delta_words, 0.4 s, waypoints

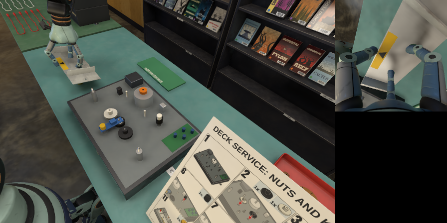R -380 434 635, -15 98 -12, 76 20 62, 72, tips 0 -42 146, 40 22 146, -39 22 146. Base. Camera 1295, 5 75 66, 100 -6 0

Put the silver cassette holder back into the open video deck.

R right 6 up 60 near 12 tipaway 3 tipright 4 close 15t500506499i485495497m515495497 B500500500
